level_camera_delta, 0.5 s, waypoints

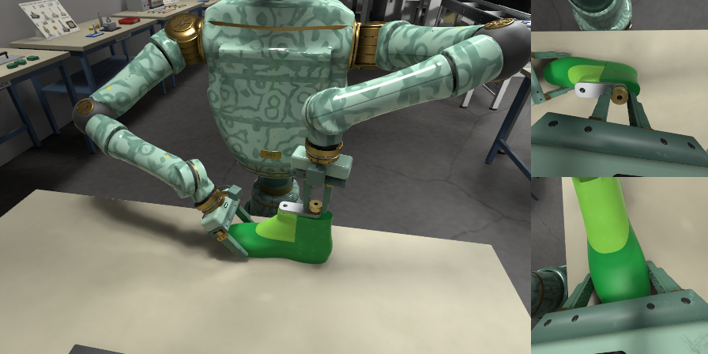R -44 575 552, 60 79 -11, -18 0 -98, 87. L 109 436 519, 0 100 0, 92 0 -40, 29. Base. Camera 597, 0 58 82, 100 0 0

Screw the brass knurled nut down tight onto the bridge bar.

R500500500500500500491 L500499500499555500514 B500500500
